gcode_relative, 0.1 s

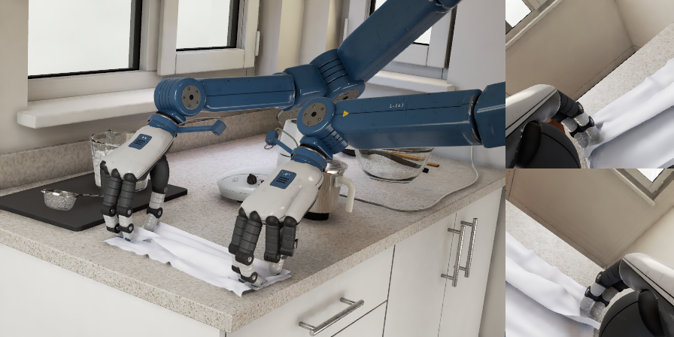R 550 -705 21, 1 0 -100, 100 -3 1, 46, tips 21 32 176, 33 99 178, 9 98 178, -14 57 93, -30 55 84. L 558 -399 22, -2 0 -100, -100 7 2, 47, tips 21 -33 176, 34 -102 178, 9 -100 178, -14 -57 93, -30 -56 85. Camera 1674 309 532, -81 -54 -24, -57 82 8

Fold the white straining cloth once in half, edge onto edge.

T1 G91 G1 X-0.4 Y-0.1 Z0.1 A0.0 B0.0 C0.0 S31.9
T1 M100 (thumb) 0.5 5.5 -1.0
T1 M100 (index) 0.0 -2.4 -0.1
T1 M100 (middle) 0.0 -2.2 -0.6
T1 M100 (ring) 0.0 0.0 -2.1
T1 M100 (little) 0.4 -0.1 -2.9
T2 G91 G1 X0.0 Y0.0 Z0.0 A0.0 B0.0 C0.0 S48.0
